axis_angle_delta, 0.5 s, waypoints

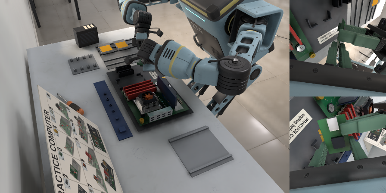R 456 34 101, 30 64 -70, 29 64 71, 51. L 435 67 115, -29 -64 -71, -30 -64 70, 7. Base. Camera 811 910 732, -29 -69 -66, -92 40 -2

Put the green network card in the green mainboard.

right position: 0.0 0.0 0.0; gripper: 4.5
left position: 0.0 0.0 0.0; rotation: -0.16 0.92 -0.35 0.9; gripper: 0.2
base: 0.0 0.0 0.0
